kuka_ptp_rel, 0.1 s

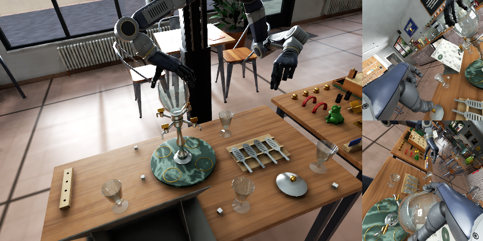R joints -17 106 105 97 -86 -105 -149, 421 -276 394, 0 0 -100, 29 96 0, 96, tips 15 -24 116, 21 118 117, 4 118 118, -13 119 114, -27 113 96. L joints 62 23 -64 104 66 -60 -44, 501 96 331, 32 -38 -86, -56 66 -50, 48, tips 15 -4 124, 15 -89 125, 6 -43 74, -10 -40 66, -21 -39 59. Torso joints 702. Base. Camera 1110 -420 765, -78 18 -61, 30 95 -10

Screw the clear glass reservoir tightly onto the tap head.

R: PTP_REL {A1 0.66, A2 0.90, A3 1.20, A4 -1.76, A5 -2.97, A6 -0.07, A7 -2.65}
L: PTP_REL {A1 -0.03, A2 0.09, A3 0.04, A4 0.14, A5 -0.03, A6 -0.06, A7 0.19}
L: GRIP(47.4)
SET_torso({t1 -0.9})
